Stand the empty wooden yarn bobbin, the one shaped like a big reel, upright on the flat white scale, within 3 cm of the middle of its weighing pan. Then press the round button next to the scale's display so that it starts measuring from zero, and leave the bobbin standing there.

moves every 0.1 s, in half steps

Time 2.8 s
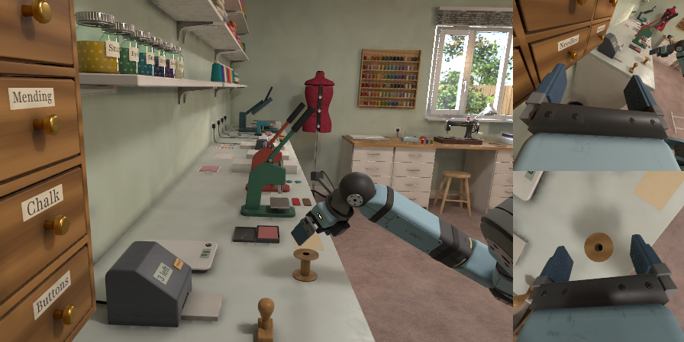C513 R536590471457576549575500566094e643603439 L469558281463507593591486538094e521553144

hold
hold
hold
R493514500
R487532502
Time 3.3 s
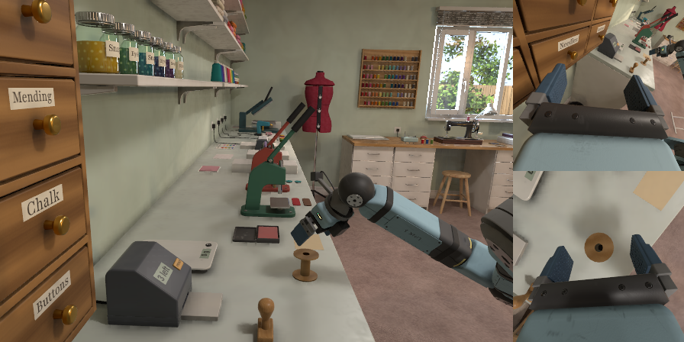C513 R535591470457576549575500566094e643603439 L469558281463507593591486538094e521553144

R483550504
R482558506
R487554506
R491546506
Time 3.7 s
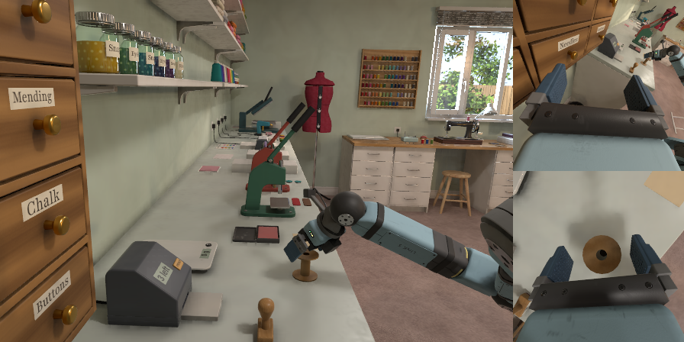C513 R531603472457576549576500566094e643605437 L469558281463507593591486538094e521553144

R494534506
R497524505500500500460
R499514502500500500460
R500506500500500500460
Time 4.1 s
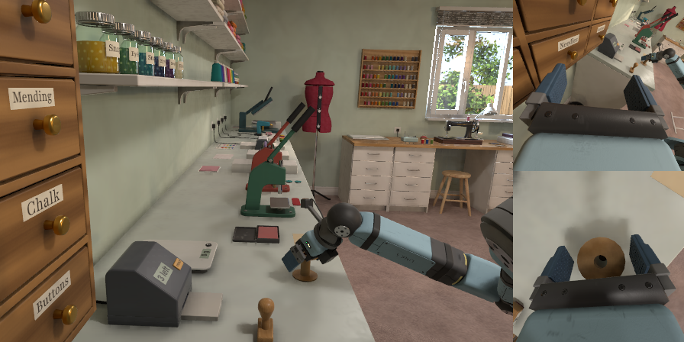C513 R531609473457576549576500566081e643607435 L469558281463507593591486538094e521553144

R500500500500500500460
R500500500500500500460
R500500500500500500490
R500500500500500500490
R500498500500500500490
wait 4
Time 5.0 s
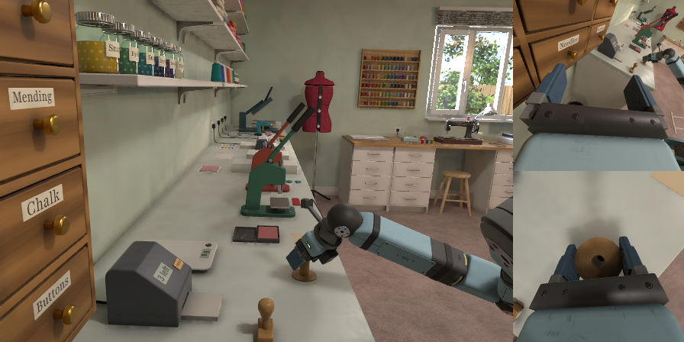C513 R531609473457576549576500565062e643607435 L469558281463507593591486538094e521553144

R497486501
R496472500e492486516
R492458502
R489454503
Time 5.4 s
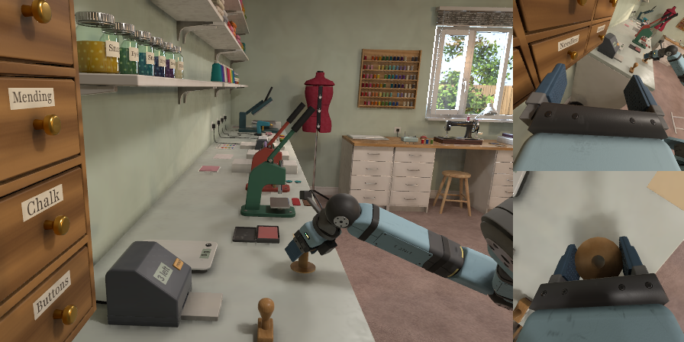C513 R529602473457576549576500566062e642605438 L469558281463507593591486538094e521553144

R486460503
R486474503
R492486502
hold
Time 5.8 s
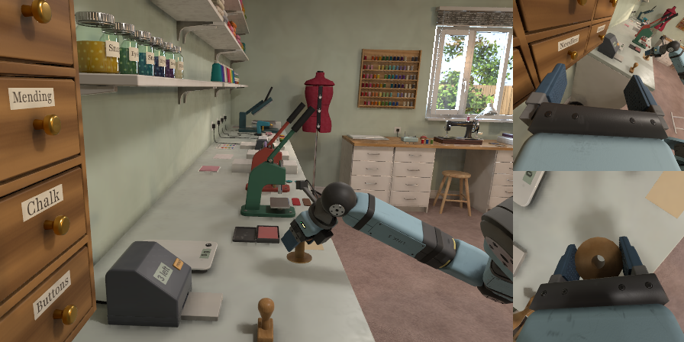C513 R527597474458576549576500565062e638603442 L469558281463507593591486538094e521553144

hold
hold
R479498503500498500500
R454494509500496500500
R428492517500492500500
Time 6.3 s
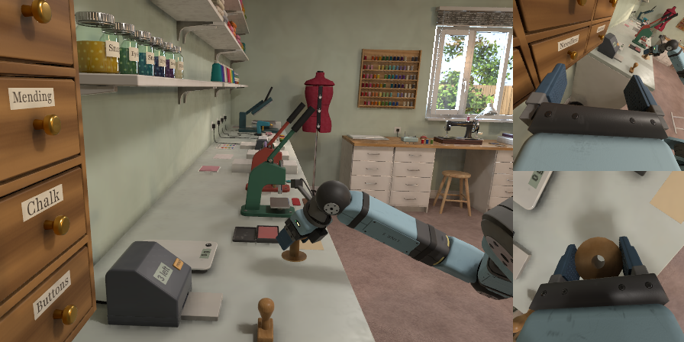C513 R522596475457576548575500567062e634601445 L469558280463507593591486538094e521553144

R410492520500490500500e434458553
R401490519500488500500e428446556
R397490518500486500500e427442554
R396492520500486500500
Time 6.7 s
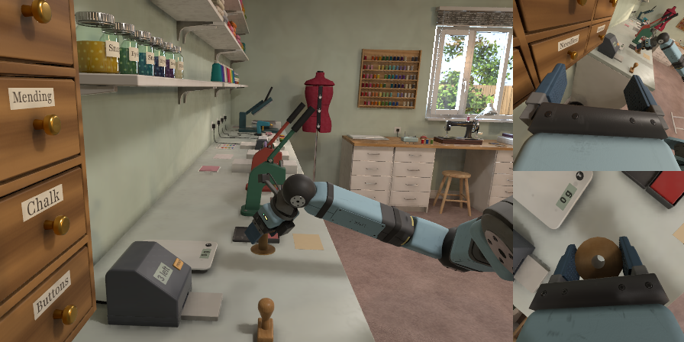C513 R501594479453577544568500573062e618590458 L469558281463507593591486538094e521553144

R396494520499486502500
R394496519499484502500
R400498518502484501500e427402537
R422498515502490501500e443406528
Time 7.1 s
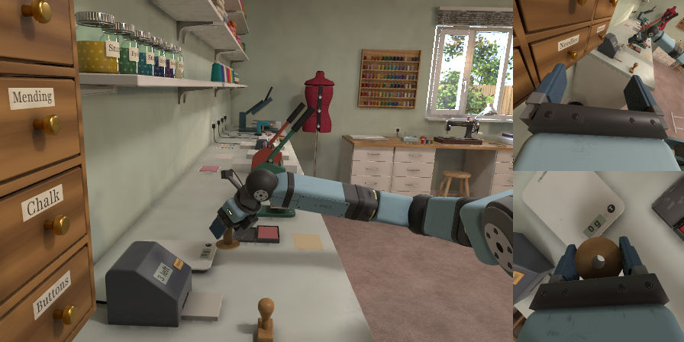C513 R478594484449577539560499580062e601571467 L469558281463507592591486538094e521553144

R446500511499492502500e461418518
R456502506499492502500
R460502508500494500500
R458502511500496500500e440334498
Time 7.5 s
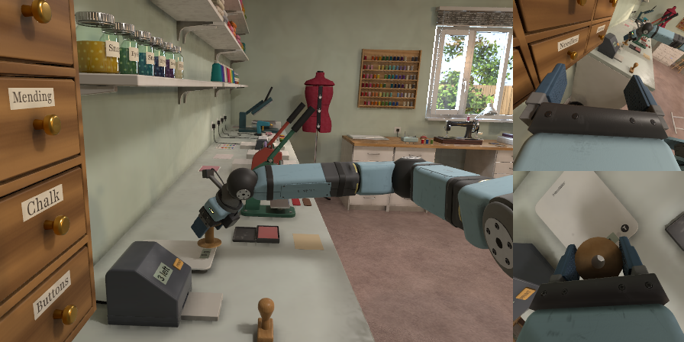C513 R467594486446576537556500583062e591548470 L469558281463507592591486538094e521553144

R448502512500494500500e416338481
R438506509498492499500e398372467
R430508511498492499500e400418464
R421514514500494500500
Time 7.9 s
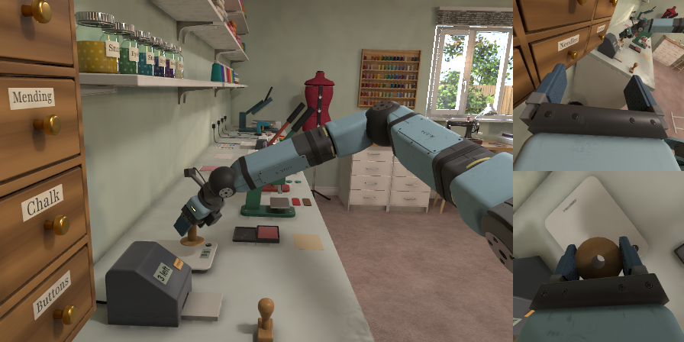C513 R454595489445577534552500585062e571520465 L469558280463507593591486538094e521553144

R415522516499496502500
R432532512
R458538507500498500500
R481532505
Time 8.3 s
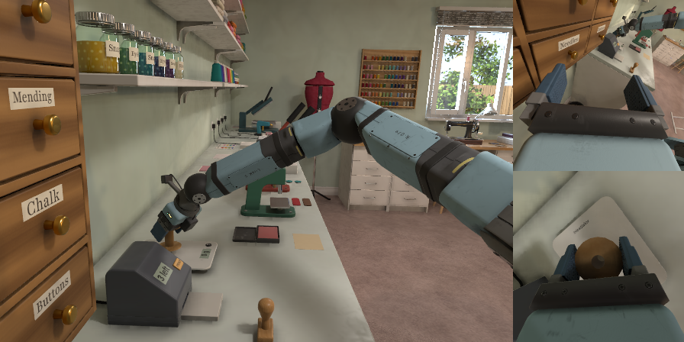C513 R440601492444577532550500586062e552519458 L468558281463507592591486538094e521553144

R493524503
R498512499
R500506500
hold
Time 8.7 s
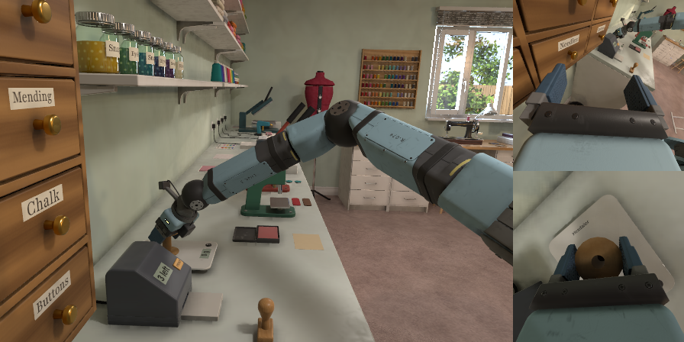C513 R439604492444576532550500587062e550521458 L469558281463507593591486538094e521553144

hold
hold
hold
hold
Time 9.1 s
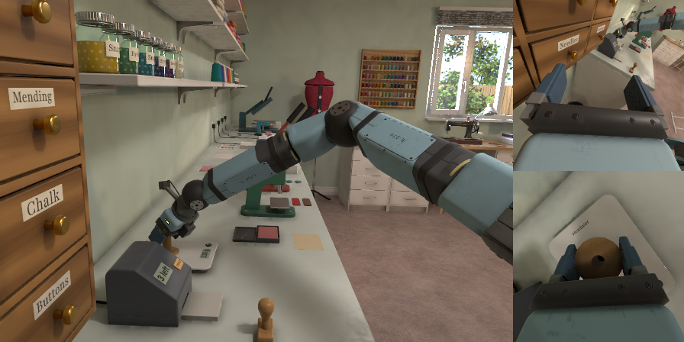C513 R439604492444576532550500587062e550521458 L469558281463507593591486538094e521553144

R502502501
hold
hold
hold
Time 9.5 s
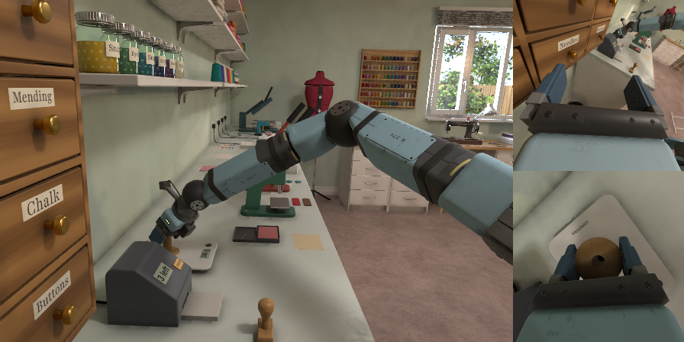C513 R439604492444576532550500587062e550521458 L469558281463507593591486538094e521553144

R500502500500500500533
hold
hold
hold
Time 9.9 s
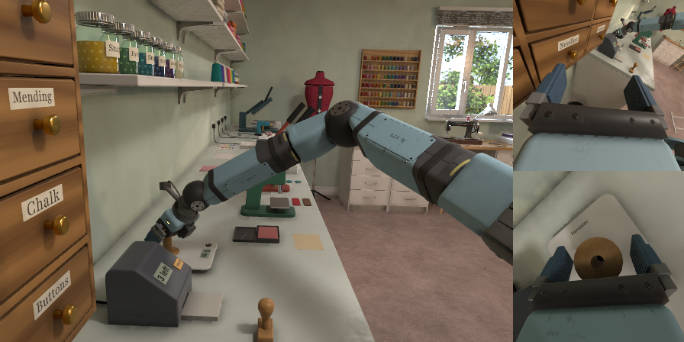C513 R439605492444576532550500587094e550521458 L469558281463507593591486538094e521553144

R500498500
hold
hold
hold
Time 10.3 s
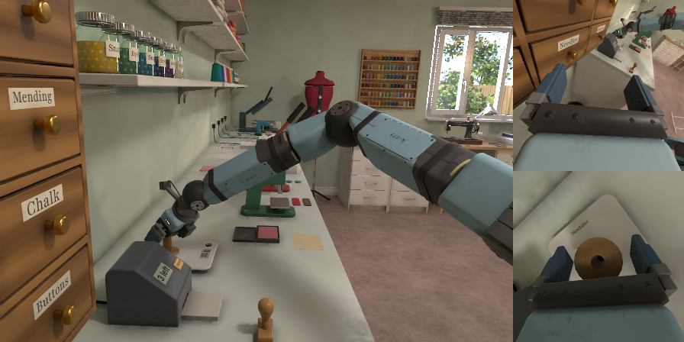C513 R439605492444576532550500587094e550521458 L469558281463507593591486538094e521553144

hold
hold
R498498499
hold
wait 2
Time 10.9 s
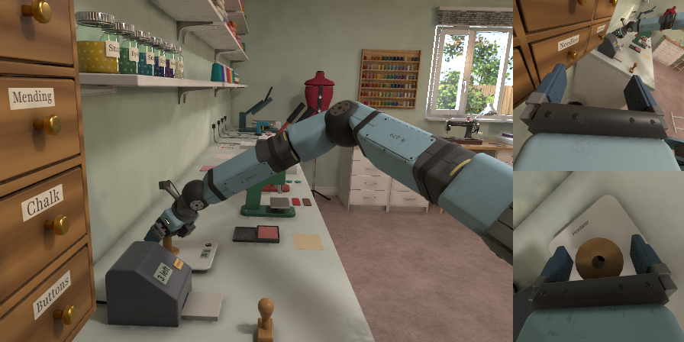C513 R439604492444576532550500587094e550521458 L469558281463507593591486538094e521553144

R515488491
R534474483
R557462484500504500500
R576460491502506501500
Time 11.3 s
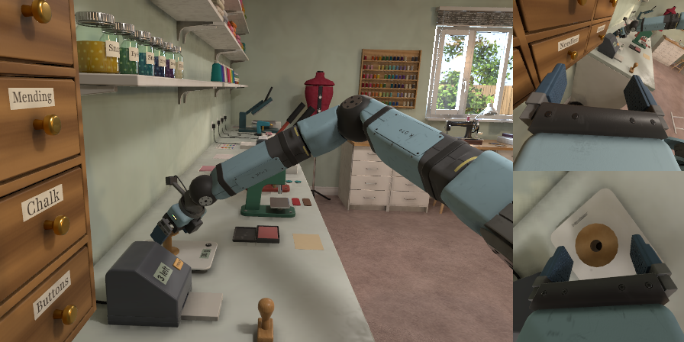C513 R446599490444576533551500586094e559517460 L468558281463507593591486538094e521553144

R584478509502508501500e608526539
R585500529501512503460e606552538
R581522541501514503460e594564530
R572536540502512501460e563536516
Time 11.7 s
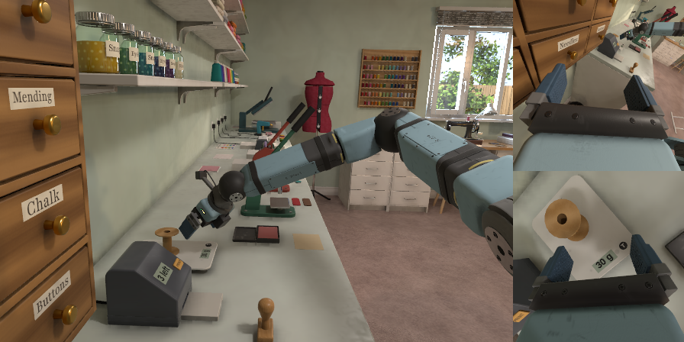C513 R464598494445575538558500582090e582526468 L469558281463507593591486538094e521553144

R558538531500510500460e541516506
R540528523500508500460e527504502
R523518512500504500460e513502501
R509508505500502500471e504500500
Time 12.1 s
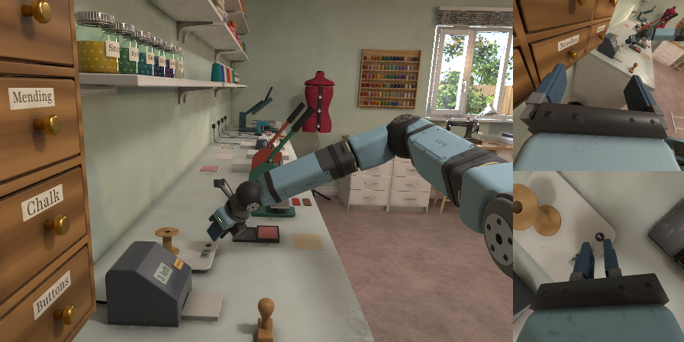C513 R474604499447574541562500578010e588528469 L469558281463507593591486538094e521553144

R500502500500500500500
hold
R500500500
hold
hold
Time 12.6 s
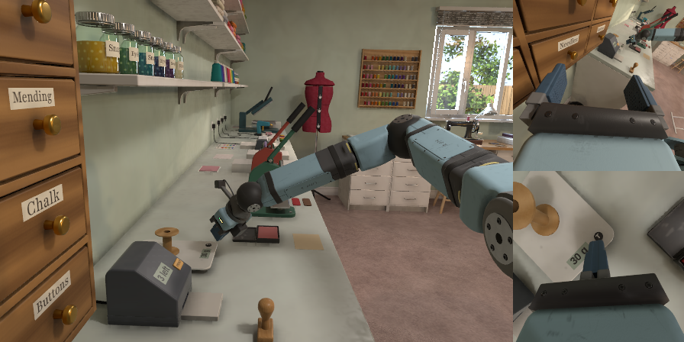C513 R474605499447574541562500578000e588528469 L469558281463507593591486538094e521553144

R486500508
R475500517e491548506
R475508525e477528502
R476510523e467492496
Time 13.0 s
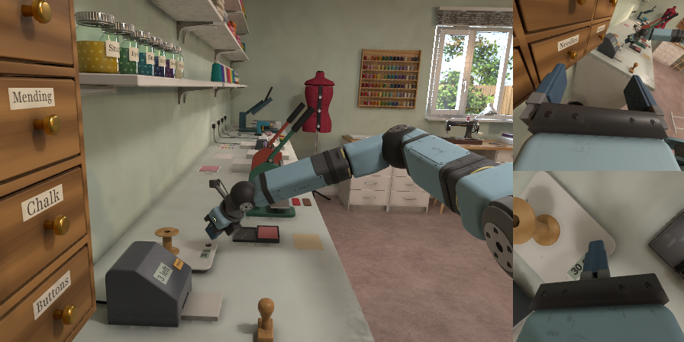C513 R469606503448574541562500578000e586534470 L469558281463507593591486538094e521553144

R476510516e458476493
R480514509
R489520507
R495522504
